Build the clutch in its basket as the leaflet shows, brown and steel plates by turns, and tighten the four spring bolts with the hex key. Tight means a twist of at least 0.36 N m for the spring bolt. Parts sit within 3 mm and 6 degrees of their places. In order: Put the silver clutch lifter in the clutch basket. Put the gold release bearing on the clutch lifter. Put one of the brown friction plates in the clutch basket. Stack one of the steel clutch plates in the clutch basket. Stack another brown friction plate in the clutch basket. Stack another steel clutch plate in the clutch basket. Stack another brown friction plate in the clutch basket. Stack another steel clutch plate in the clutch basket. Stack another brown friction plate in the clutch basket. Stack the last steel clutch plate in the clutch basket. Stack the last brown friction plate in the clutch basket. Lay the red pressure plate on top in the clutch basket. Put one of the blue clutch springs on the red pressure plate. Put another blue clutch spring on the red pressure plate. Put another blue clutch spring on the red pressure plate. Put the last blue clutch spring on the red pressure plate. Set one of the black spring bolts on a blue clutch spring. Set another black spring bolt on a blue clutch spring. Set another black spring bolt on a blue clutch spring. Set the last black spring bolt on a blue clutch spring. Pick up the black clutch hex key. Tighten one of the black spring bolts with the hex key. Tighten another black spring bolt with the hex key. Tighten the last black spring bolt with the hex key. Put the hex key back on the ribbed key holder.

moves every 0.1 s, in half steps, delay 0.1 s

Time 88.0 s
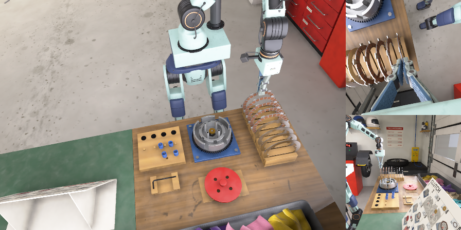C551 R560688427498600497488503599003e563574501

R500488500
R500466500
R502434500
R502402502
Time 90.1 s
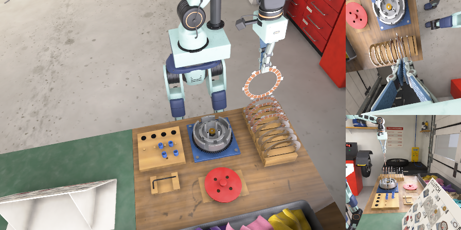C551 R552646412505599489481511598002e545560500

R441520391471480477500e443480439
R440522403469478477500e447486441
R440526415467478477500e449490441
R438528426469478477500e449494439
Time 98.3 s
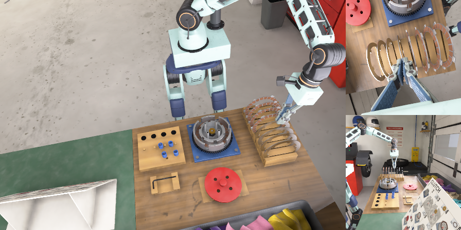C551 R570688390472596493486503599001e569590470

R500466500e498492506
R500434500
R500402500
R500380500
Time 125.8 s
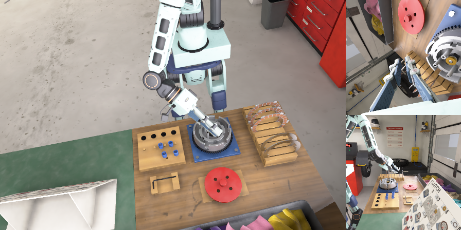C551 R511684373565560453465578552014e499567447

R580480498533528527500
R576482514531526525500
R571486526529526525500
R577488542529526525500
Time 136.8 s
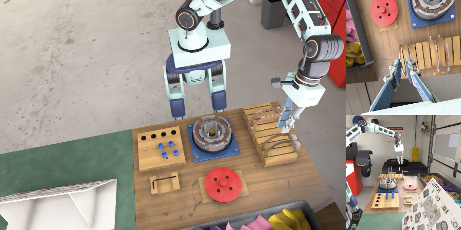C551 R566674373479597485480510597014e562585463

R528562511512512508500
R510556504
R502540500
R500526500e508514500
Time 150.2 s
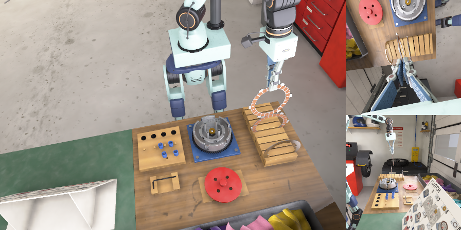C551 R553647391507599486479515597002e534558480

R418528422465474471500
R417530438465474471500
R417532454465474473500
R423532472465474475500
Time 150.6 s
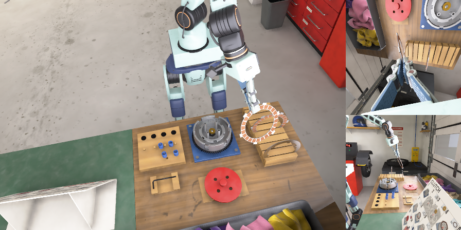C551 R536655375532588466468544584002e520554476

R426536486467476475500e461506463
R424540500467476475500e467514447
R424544512465474473500e466526427
R425546526463472473500
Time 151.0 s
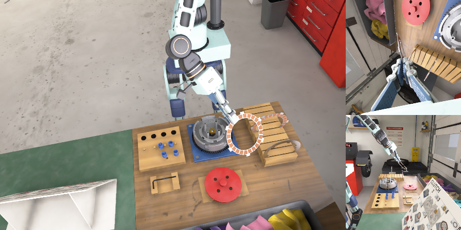C551 R520664372555570454465569563002e511556467

R425550540463472473500
R427550556465472473500
R428552572465472475500
R432556586465472475500
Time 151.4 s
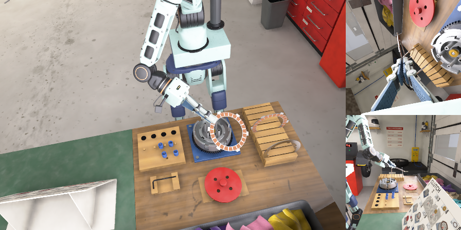C551 R504675381577543452471590534002e498567446

R438560591469474475500
R454570575476480479500e383604451
R475580547486486488500e395586477
R491576524494492496500e428566488
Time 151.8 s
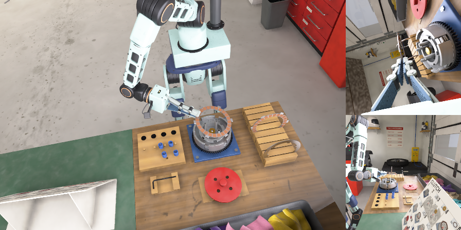C551 R493689396589518458484598510002e473589430

R500558508
R502540502
R500524500500500502500
R500512500
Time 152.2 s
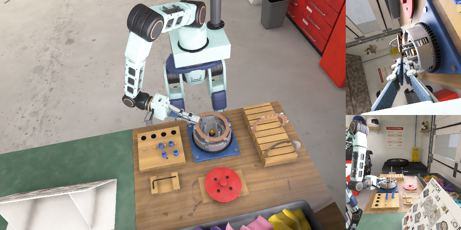C551 R493701398590517460485599508002e463601427

hold
hold
hold
R498506498
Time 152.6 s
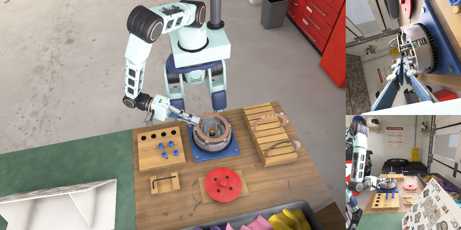C551 R493702398590517460485599508002e462602427

R498512498
R498512500
R500512500
R500512500
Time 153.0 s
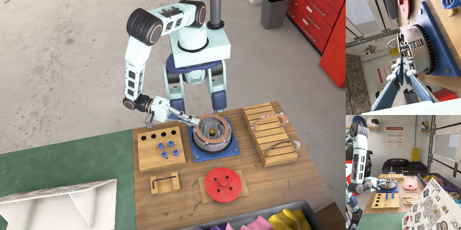C551 R493704398590517460485599508002e462604427

R500510500
R500506500
R502504498
hold
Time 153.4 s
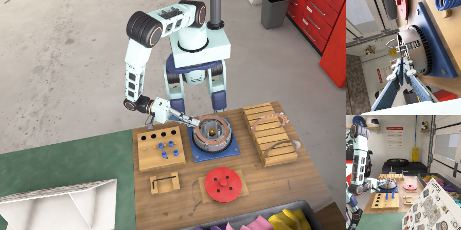C551 R493706398590517460485599508002e461606426

hold
hold
R500500500500500500514
hold
R496500502
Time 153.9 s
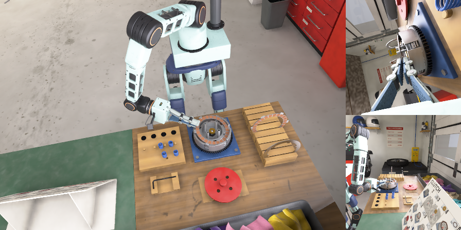C551 R493706398590517460485599507006e461606426

R492500504500500500497
R484498508
R476496511
R476486509
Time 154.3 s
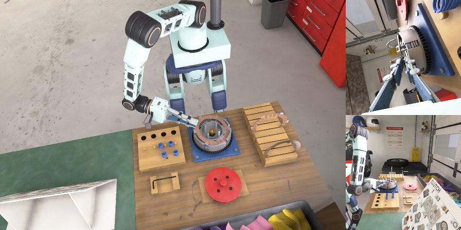C551 R490705399590517460485599507008e460606426

R482470506
R498450496504502504500
R519434476510508510500e556416519
R541434455516516516507
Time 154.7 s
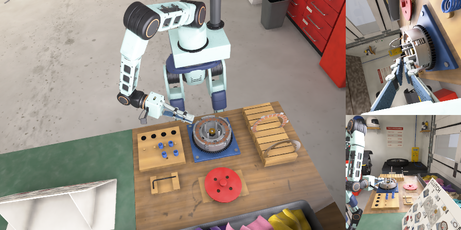C551 R488697399589520459483598510007e460600429

R560454437521524523500
R568470430525526529500
R572474430527526529500
R576474434527530529500
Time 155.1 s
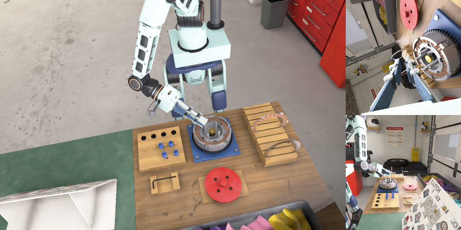C551 R500688386575543450468590530014e482577438

R573476442525530529500
R575478446527528531500
R579482452527528531500
R579484458525528529500
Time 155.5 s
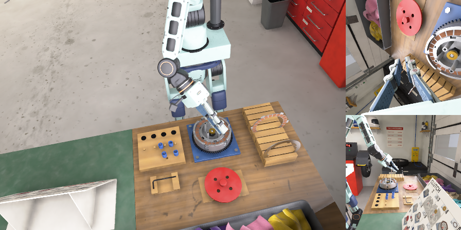C551 R516682374552568448460573556014e502561455

R567488470521524525500
R561488471519522522500e567502522
R561490475518522520500e584512514
R565492480518522520500e596522510
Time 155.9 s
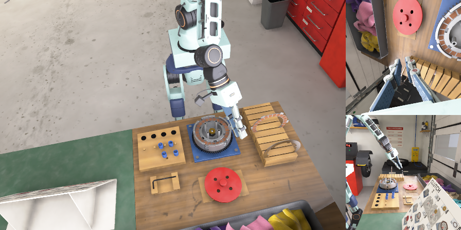C551 R530679369529584454459555573014e516558464

R566494482519522522500e610536507
R576496486523524525500e626558503
R590496490525528527500
R596496494525530529500
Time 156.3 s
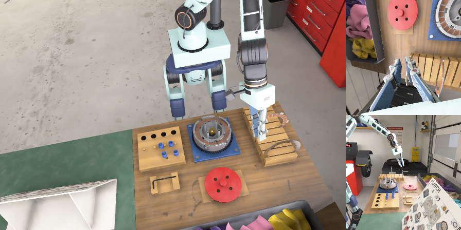C551 R545676366507594465465535587014e540566465

R594498498525530529500
R590504502525528529500
R582510506523526525500
R558532507518518516500
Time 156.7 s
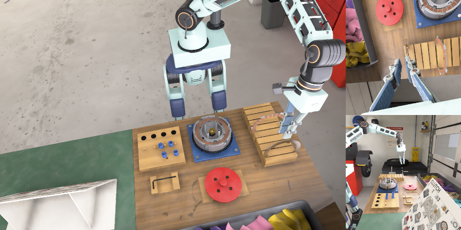C551 R566674367479597484480511597014e561588459

R532558505512512508500
R514562502508506502500
R504550500
R500532500500500498500
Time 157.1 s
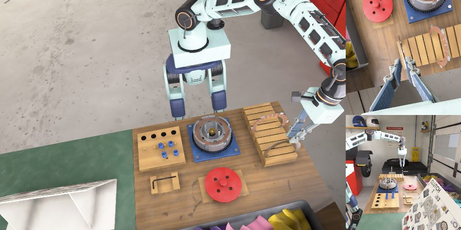C551 R573684368472596494487503599014e565604449

R498520500
R500510500
hold
hold
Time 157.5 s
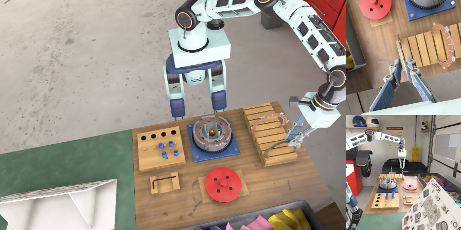C551 R573688368472596494487503599014e566606449

R500500500500500500486
hold
hold
hold
hold
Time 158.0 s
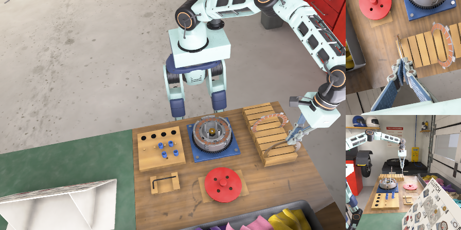C551 R573688368472596494487503599002e566606449

hold
R500498500
R500482500
R500458500
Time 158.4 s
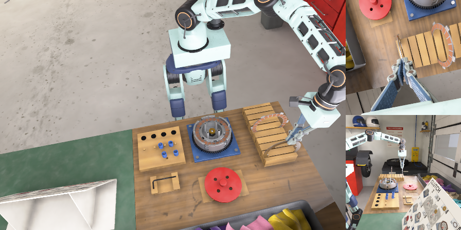C551 R573688368472596494487503599001e566606449

R498426500
R498402498e484474500
R494400492
R490416488
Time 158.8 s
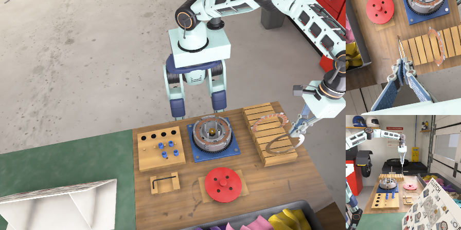C551 R573674368472596493487503599001e563601450

R488444486
R488468486
R492486492
R498496498
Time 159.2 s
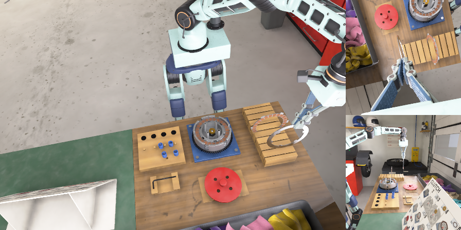C551 R570660365472596493487503599001e559599445

hold
hold
R486500498496496496500
R470500497490490490500
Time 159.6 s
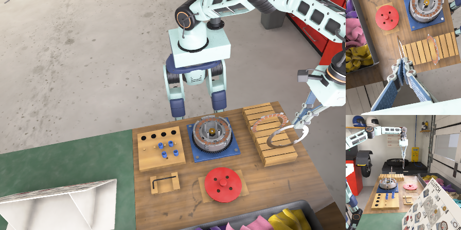C551 R570659365472596494487503599001e558599445

R452500503484484484500
R438502505480480480500
R424504506477476475500
R414504508475474473500e430402566
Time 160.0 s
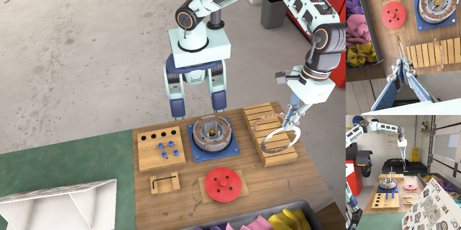C551 R560661364485597481477515596001e556583458

R412508514473472471500
R414512518473472471500
R415514522475474473500
R425512524479476475500
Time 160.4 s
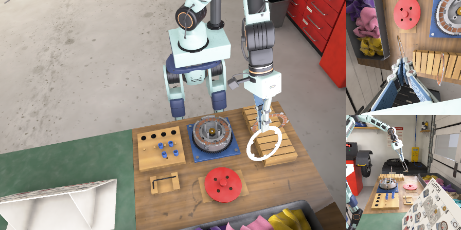C551 R542665366512591460464541584001e535562470

R433512526479476477500
R437514529479476477500
R435516528479476477500
R435520532477474475500e463508465
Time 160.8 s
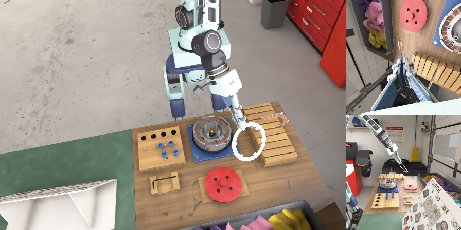C551 R527668371536579450460562568001e512555471

R431526540475472473500
R427526544471472471500
R427528550471470471500
R431534556471470471500
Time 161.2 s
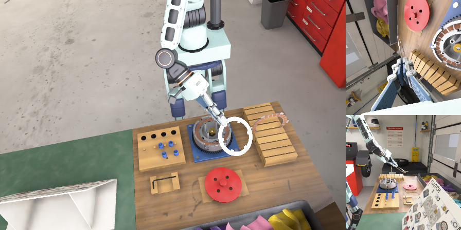C551 R512674378561558446464581547001e503559459

R434538562473470471500
R438540567473470471500
R438544571473470469500
R455556555479476475500e387604453
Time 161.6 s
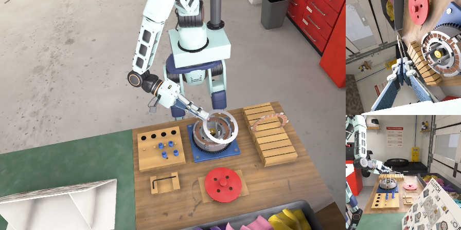C551 R499682390582531452476595520001e483578437

R473572533488486486500e413592470
R490572516494494496500
R500558506
R500538502
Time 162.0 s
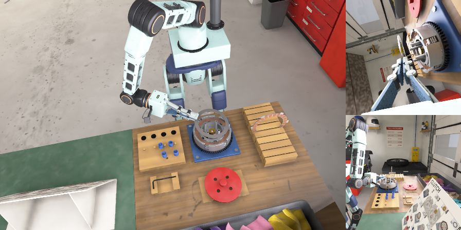C551 R492696397590515460487599506001e464599428

R500524500
R500512500
R500504500
hold
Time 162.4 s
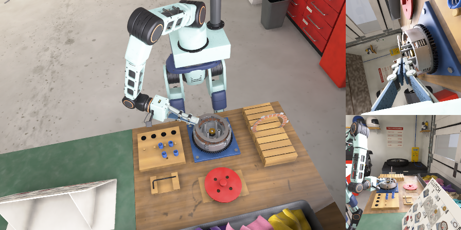C551 R492702398590516460486599507001e463603426

hold
R500506500500500498500
R500510500
R500512500
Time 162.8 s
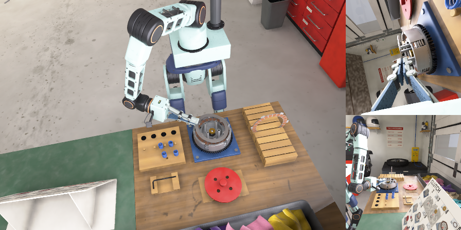C551 R492703398590515460486599507001e462604426

R500512500
R500510500
R500510500
R502508500
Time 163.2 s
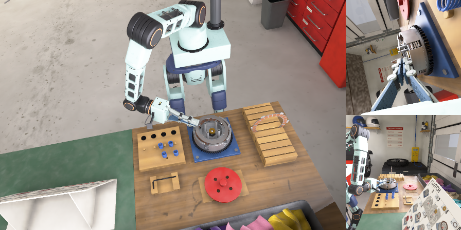C551 R492705398590515460486599507001e461606426

R504504500
hold
hold
hold
R500500500500500500514
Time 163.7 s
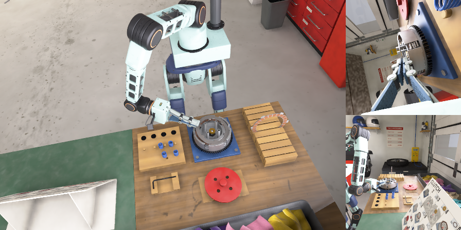C551 R493706398590515460486599507001e461607425

hold
R496500502
R492500504
R484500506502500500487
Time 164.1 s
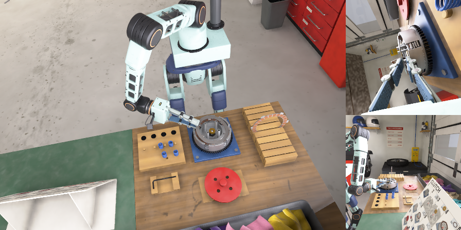C551 R492706398590515460486599506018e461607425

R474496509e474494517
R474484511e471482523
R480466508e487468522
R500450490504502504500e520444516
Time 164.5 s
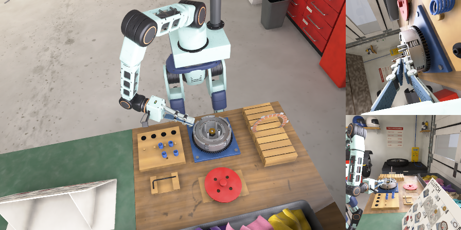C551 R487703400590515460486599507005e457606429

R523436465510508508500e554416519
R543438439520514514509
R560456419528520521500
R572466410531524525500
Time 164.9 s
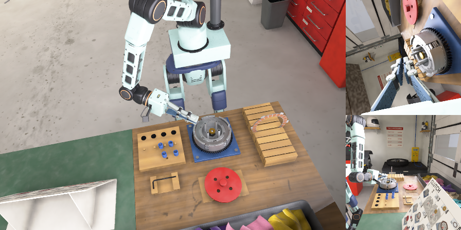C551 R493691391585528455479596519005e467589433

R580472416533526527500
R580472428533526527500
R577476444533526527500
R579478456535528527500
